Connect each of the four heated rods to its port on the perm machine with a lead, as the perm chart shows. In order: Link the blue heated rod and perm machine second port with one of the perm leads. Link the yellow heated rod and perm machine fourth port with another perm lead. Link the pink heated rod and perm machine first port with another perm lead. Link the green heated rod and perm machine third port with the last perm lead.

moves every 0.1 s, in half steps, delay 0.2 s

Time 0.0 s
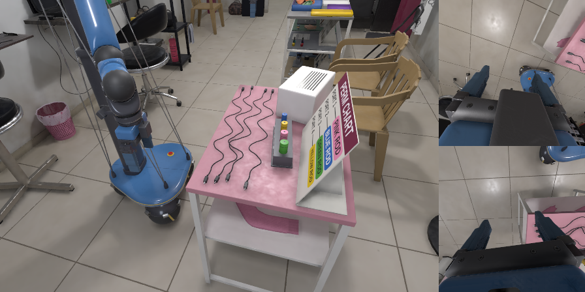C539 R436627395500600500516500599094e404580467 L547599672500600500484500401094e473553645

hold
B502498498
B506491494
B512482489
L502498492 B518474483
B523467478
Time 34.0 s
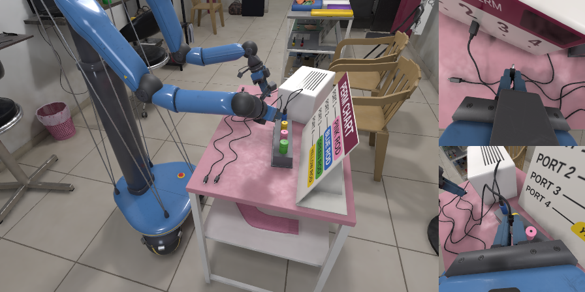C539 R550638461563554556568497427011e436599450 L552659537538591482458500409011e451609560

R518514511509502495500 L515506478500516500500
R512520508507502496500 L518504481499512499500
R508520506504502496500 L518504487499508499500
R503516503503502497500 L512502492500506500500
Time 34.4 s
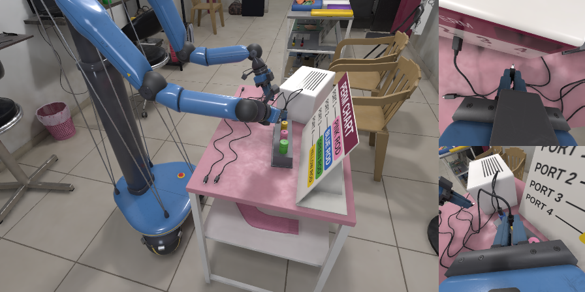C539 R555639465567545559566499425011e440596450 L556661531535591477446500416011e456608559

R503508500 L506500495
L503498497
R500500500
R499500501
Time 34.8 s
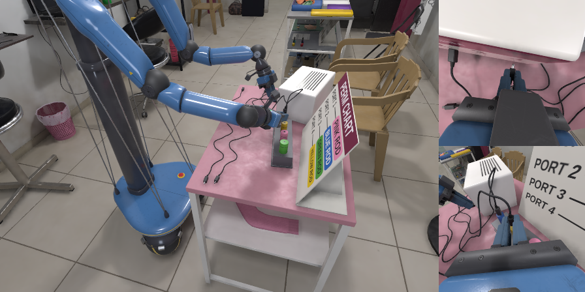C539 R556643465569542559565500424011e442595450 L559662529535590475442500419011e460606558

hold
L500500500
R501502501 L500500497
R503504503 L502500496
R501504501 L503500497
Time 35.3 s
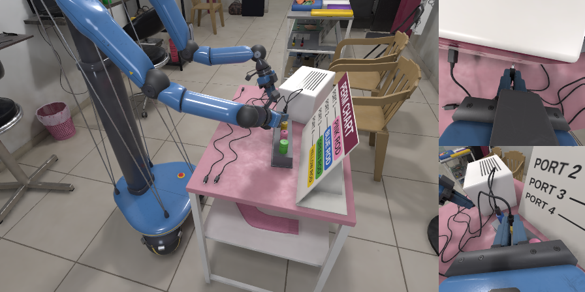C539 R556643466569542559565500424011e442595450 L559662529535590475442500418011e460606558

R500502500 L503500497
R500504500 L503500497
R500506500 L504498496
R500506500 L504498496
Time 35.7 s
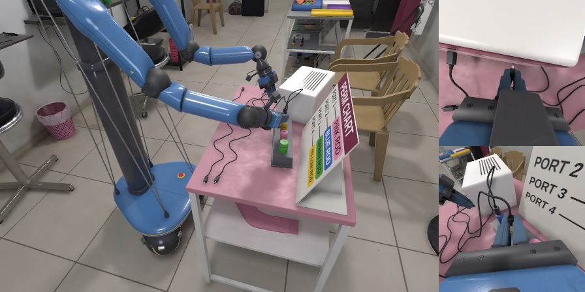C539 R557644466569542559565500424011e443594450 L560662528535590475442500419011e461606558

R500506500 L504498496
R499508501 L506500495
R500510500 L509500495
R500512500 L510500493
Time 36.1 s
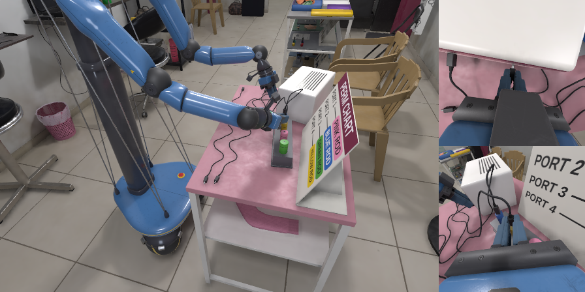C539 R557645466569542559565500424011e444593449 L560662528535591475442500418011e462606557

R500514500 L512500492
R500518500 L513500491
R500520500 L515500489
R500522500498500504500 L516500488
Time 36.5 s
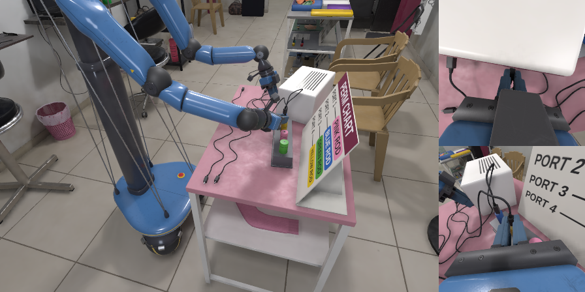C539 R557646466569541559565500424011e445593449 L561662527534591476442500418011e463605557

R500522500 L516500488497502497500
R499522501 L516500488
R499524501497500505500 L518500487
R501526501 L519500485
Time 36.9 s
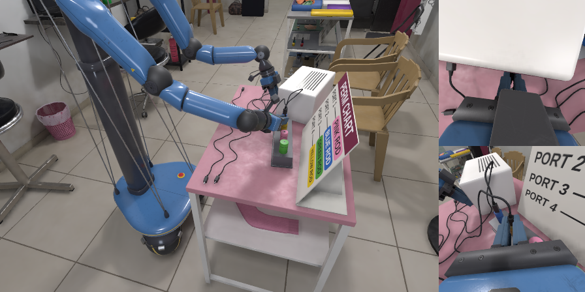C539 R557647466569541559565499424011e446592449 L562662526534591475442500419011e464604556

hold
L519500485497500494500
hold
hold
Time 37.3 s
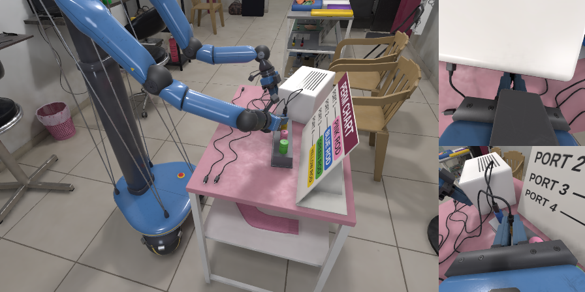C539 R557647466570542559565499424011e446592449 L562662526534591476442500419011e465604556

R500520500500498506500 L516500488497500497500
R500516500 L512500492
R500510500 L507500493
R500504500500500503500 L503500497499500499500
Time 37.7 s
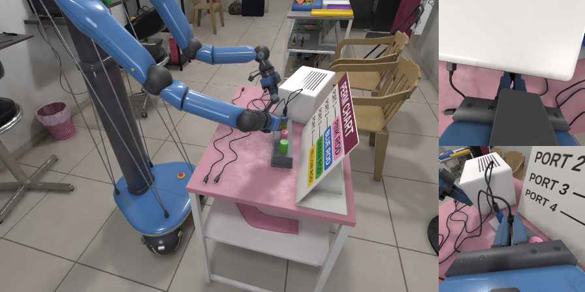C539 R557647466569541559565500424011e446592449 L562662526534591476442500419011e465604556

R500500500 L499500499
R500496500 L496500501
L496500501
hold
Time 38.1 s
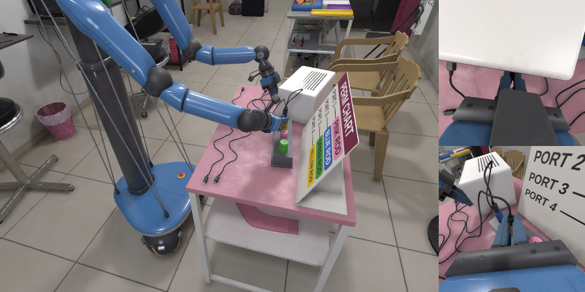C539 R557647466569542559565501424011e445593449 L562662526535591475442500419011e463605556

hold
hold
R499496501
L494500503
R497498503
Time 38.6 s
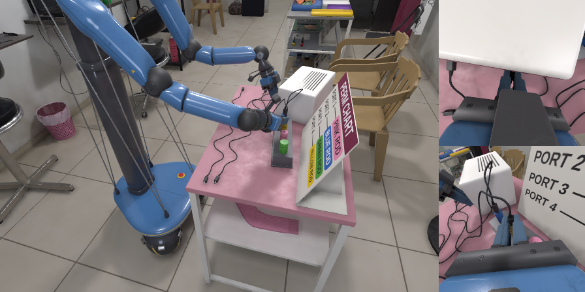C539 R557647466568543559565501424011e444593449 L562662526535590475442500419011e463605557

hold
hold
R499498501 L496500501
R499500501500500500517 L499500501501500501517
hold
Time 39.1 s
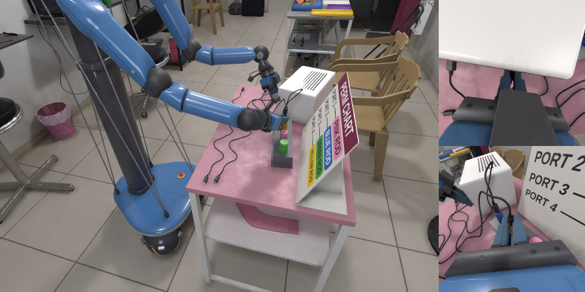C539 R557646466569543559565500424011e444593449 L562662526535590475442500419011e463605557

L499500501
hold
hold
R500500500
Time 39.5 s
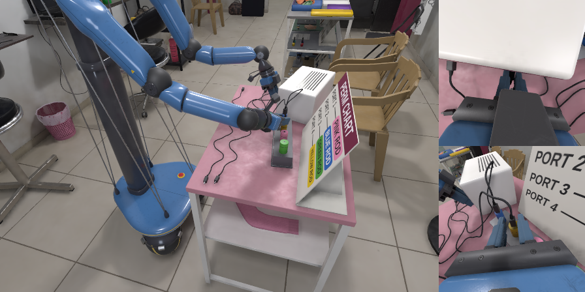C539 R557647466569543559565500424028e444593449 L562662527535590475442500419021e463605557

L500498500
R495496497 L499494501
R489492491 L496488501
R482490486 L491480505
